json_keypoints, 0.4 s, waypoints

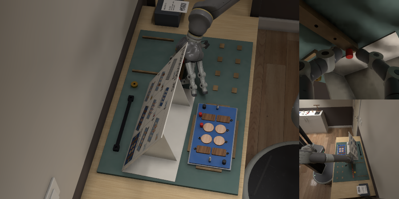R 621 86 46, 14 38 -91, -89 46 6, 22, tips 0 -24 176, 30 123 159, 0 21 178, -30 124 157. Base. Camera 86 1221 1487, 32 -53 -78, -88 -47 -4
{"arm": {"points": [604.4, 39.8, 155.7, 639.8, 76.4, 45.1, 602.8, 95.5, 47.5], "thumb": [0.0, -23.6, 175.6], "index": [30.3, 122.8, 158.7], "middle": [0.0, 21.4, 177.5], "ring": [-30.3, 124.2, 157.0]}, "base": [0.0, 0.0, 0.000]}

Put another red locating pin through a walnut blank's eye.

{"arm": {"points": [604.6, 40.9, 157.7, 635.6, 79.5, 47.3, 607.1, 94.4, 49.1], "thumb": [0.0, -18.1, 175.6], "index": [30.3, 125.3, 156.3], "middle": [0.0, 16.4, 177.5], "ring": [-30.3, 124.4, 156.7]}, "base": [-0.1, 0.0, 0.000]}
